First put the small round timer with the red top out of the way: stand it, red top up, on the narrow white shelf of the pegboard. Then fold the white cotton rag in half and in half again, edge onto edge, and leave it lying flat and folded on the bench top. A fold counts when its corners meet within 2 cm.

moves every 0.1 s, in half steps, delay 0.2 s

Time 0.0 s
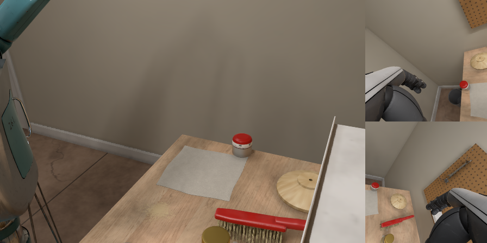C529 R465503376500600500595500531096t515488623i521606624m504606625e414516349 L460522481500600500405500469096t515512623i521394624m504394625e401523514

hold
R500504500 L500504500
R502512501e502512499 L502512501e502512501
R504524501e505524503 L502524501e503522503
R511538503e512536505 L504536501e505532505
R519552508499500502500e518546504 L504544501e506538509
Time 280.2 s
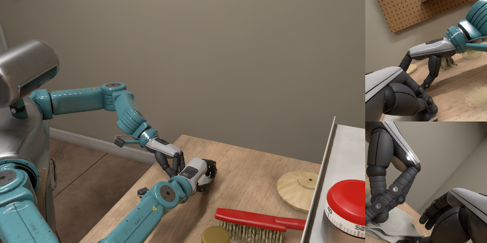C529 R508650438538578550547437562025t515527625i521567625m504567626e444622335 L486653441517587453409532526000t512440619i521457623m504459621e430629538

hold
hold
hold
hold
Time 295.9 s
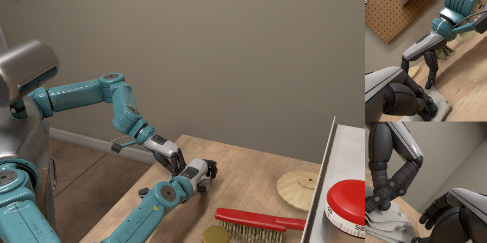C529 R509651439538578550547437562026t516526624i521567625m504567626e445623336 L487654447529594480415535541000t512439618i521456623m504460621e431619537

Rt499497500 L483500506
L484500508
L479502508
L479502508
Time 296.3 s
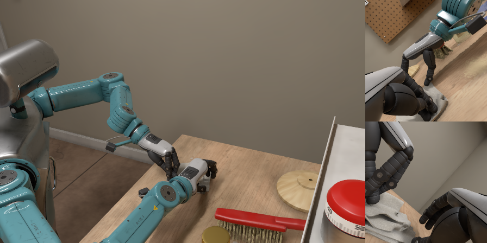C529 R508651439538578550547437562025t515526625i521567625m504567626e445623336 L483654449529594480415535541000t512438618i521455624m505460621e430620540

L483502506
L491500504
L496500501
hold
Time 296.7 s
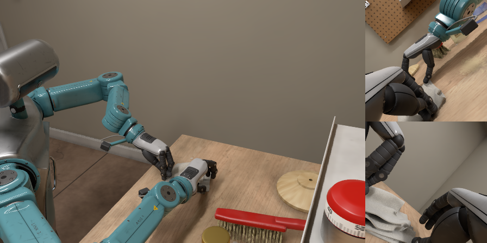C529 R509651439538578550547437562025t515526624i521567625m504567626e445623336 L479654450529594480415535541000t512438618i521455624m505460621e429620542

R500502500
hold
Lt503518506i500494502m499490504
Rt499497501
Lt506481488i496523487m501506497
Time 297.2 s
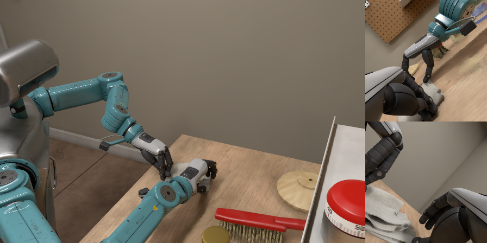C529 R508651439538578550547437562025t515527624i521567625m504567626e445623336 L478654450529594480415534541000t512439618i521455624m505460621e429620543

Lt506479489m501506498
Lt506480489
hold
Lt507480487
